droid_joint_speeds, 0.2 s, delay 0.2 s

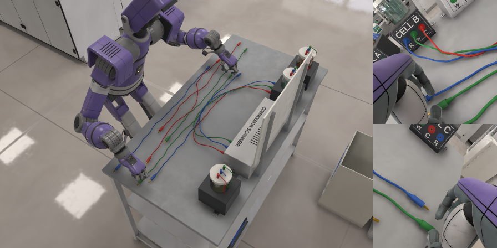R joints 10 33 37 123 45 -84 -10, 374 -437 33, 0 -8 -100, 100 1 0, 10, tips 18 30 106, 18 65 108, 7 44 74, -10 40 66. L joints 3 33 25 136 34 -76 7, 375 352 27, 8 7 -99, -100 -1 -8, 9, tips 18 -30 106, 17 -65 108, 6 -43 74, -10 -40 66. Torso joints 432. Base. Camera 1016 -927 1331, -38 51 -78, 82 57 -3

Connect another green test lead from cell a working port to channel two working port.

[-0.01, -0.09, -0.13, -0.12, -0.12, 0.18, -0.05, 0.90, 0.000, 0.000, 0.000, 0.000, 0.000, 0.000, 0.000, 0.000, 0.000, 0.000, 0.000, 0.000, -0.11, -0.07, -0.02, -0.02, -0.05, 0.14, -0.04, 0.91, 0.000, 0.000, 0.000, 0.000, 0.000, 0.000, 0.000, 0.000, 0.000, 0.000, 0.000, 0.000, 0.000, 0.000, 0.000, 0.00]
